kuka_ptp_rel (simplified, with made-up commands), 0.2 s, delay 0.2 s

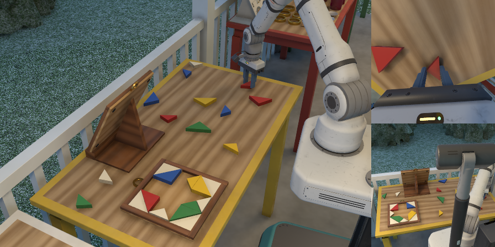R joints 47 45 100 0 35 -104, 436 -402 22, 0 0 -100, 84 -54 0, 33. Torso joints 505. Base. Camera 142 1140 960, 29 -75 -60, -94 -35 -1

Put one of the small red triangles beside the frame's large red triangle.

PTP_REL {A1 -0.10, A2 -1.72, A3 0.10, A4 -0.01, A5 1.62, A6 0.12}
GRIP(29.5)
